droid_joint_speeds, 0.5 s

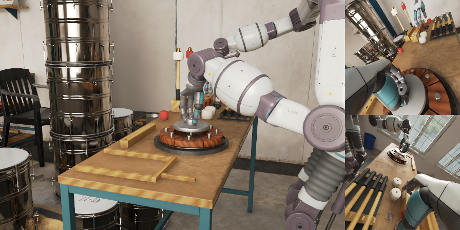R joints 37 75 -44 91 115 -61 -83, 526 -502 125, 0 0 -100, 21 98 0, 119, tips 21 -14 151, 34 130 154, 9 130 155. L joints 7 19 -14 126 32 -78 -19, 469 100 97, 1 -1 -100, -71 71 -2, 30, tips 21 -33 153, 34 -83 155, 9 -83 154. Torso joints 540. Camera 103 1283 390, 34 -91 -22, -94 -35 1

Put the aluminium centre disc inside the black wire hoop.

[0.00, 0.00, 0.00, 0.00, 0.00, 0.00, 0.00, 0.00, 0.000, 0.000, 0.000, 0.000, 0.000, 0.000, 0.000, 0.000, 0.000, -0.02, 0.00, -0.01, -0.04, -0.01, 0.06, -0.03, 0.87, 0.000, 0.000, 0.000, 0.000, 0.000, 0.000, 0.000, 0.000, 0.000, 0.000]
